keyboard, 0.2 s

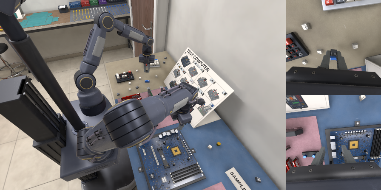R 156 638 384, 0 100 0, 31 0 -95, 47. L 13 709 894, -2 98 -19, 99 0 -13, 18. Base. Camera 770, -2 74 67, 100 2 0

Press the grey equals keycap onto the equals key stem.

L> a41 r7 s3 q8 x2
